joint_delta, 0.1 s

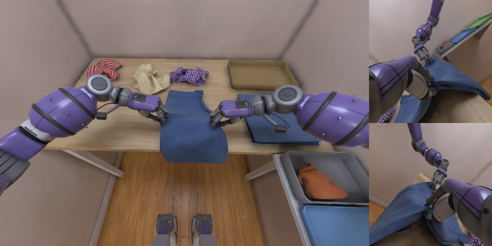R joints 70 63 -67 105 128 -44 -78, 417 -119 894, 5 42 -91, 8 90 42, 1, tips 17 36 123, 25 53 125, 5 52 124, -10 43 56. L joints 61 47 -48 96 114 -64 -74, 437 86 893, -2 -42 -91, 8 91 -42, 1, tips 14 -35 124, 23 -51 125, 4 -51 125, -10 -43 56. Torso joints 443. Base. Head 0 57. Camera 151 0 1313, 54 0 -84, 0 -100 0

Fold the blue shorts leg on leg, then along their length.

R534503496497521494504499t501520492i496489495m500491495r500499501 L528504499504514505514499t503477491i498511495m501510494r500501500 B500500500
